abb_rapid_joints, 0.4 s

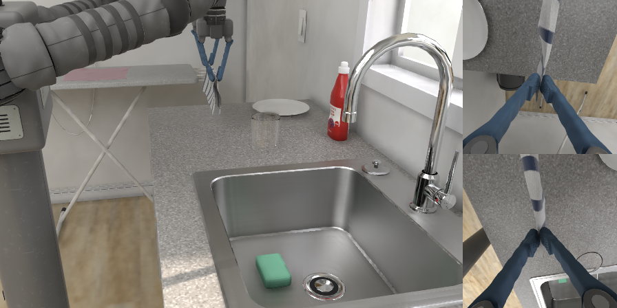R joints 103 -16 -90 45 -118 118 -59, 554 171 1083, 0 0 -100, 99 -15 0, 2. L joints 98 52 -85 77 -134 130 -120, 591 399 1082, 0 0 -100, -99 15 0, 2. Camera 213 -1062 1373, 28 88 -39, 95 -30 0
T_ROB_R: MoveAbsJ [102.8,-16.5,-90.1,45.4,-118.3,117.9,-58.8], vmax, fine, tool0;
T_ROB_R: g_MoveTo 2.2;
T_ROB_L: MoveAbsJ [98.4,52.2,-84.5,77.3,-134.1,129.5,-119.9], vmax, fine, tool0;
T_ROB_L: g_MoveTo 2.4;

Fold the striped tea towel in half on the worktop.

T_ROB_R: g_MoveTo 0.0;
T_ROB_L: g_MoveTo 0.0;
